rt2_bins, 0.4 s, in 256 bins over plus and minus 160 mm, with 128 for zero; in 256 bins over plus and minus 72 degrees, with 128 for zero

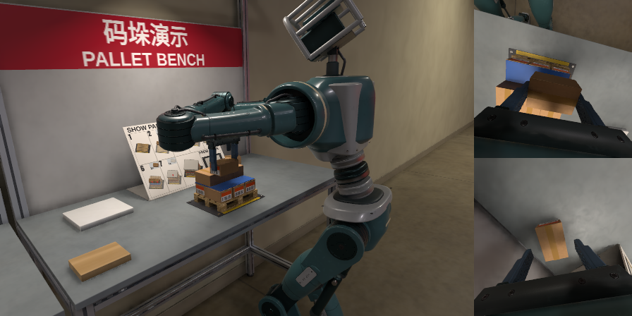R 628 -225 72, 0 0 -100, -83 56 0, 81. L 306 213 155, 0 0 -100, 14 99 0, 82. Base. Camera -344 981 444, 59 -76 -26, -79 -61 -4

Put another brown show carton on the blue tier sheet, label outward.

0 128 127 117 128 128 128 90 127 129 103 127 128 128 78 128 128 128
